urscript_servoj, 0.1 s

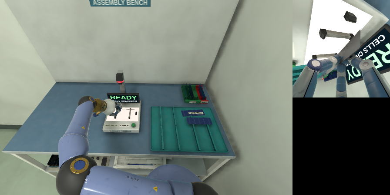R joints -87 73 -72 81 33 52 36, 548 321 98, 52 -39 -76, 82 -1 57, 0, tips 0 -9 147, 7 4 146, -5 3 147. Torso joints 571. Base. Head 0 46. Camera 21 152 736, 70 0 -72, 0 -100 0
servoj([-1.5166, 1.2797, -1.2575, 1.4123, 0.5680, 0.9130, 0.6360])
rq_move(255)
set_thumb([0.000, -0.009, 0.147])
set_index([0.007, 0.004, 0.146])
set_middle([-0.005, 0.003, 0.147])
set_torso([0.571])
set_base([0.000, 0.000, 0.0000])
set_head([0.0002, 0.7981])

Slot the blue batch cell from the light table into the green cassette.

servoj([-1.5420, 1.2058, -1.2622, 1.4954, 0.5487, 0.8771, 0.5570])
set_thumb([0.000, -0.003, 0.144])
set_index([0.000, 0.000, 0.143])
set_middle([0.002, -0.002, 0.143])
